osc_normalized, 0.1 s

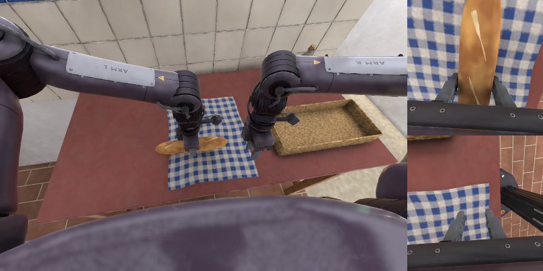R 331 -202 102, -21 0 -98, -98 1 21, 36. L 401 0 58, 0 0 -100, -100 0 0, 54. Base. Camera 123 -9 595, 51 -6 -86, -13 -99 0

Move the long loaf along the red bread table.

[-0.002, -0.005, 0.000, 0.000, 0.000, 0.000, 0.35, -0.002, -0.005, 0.001, 0.000, 0.000, 0.000, 0.03, 0.072, -0.128, 0.006]
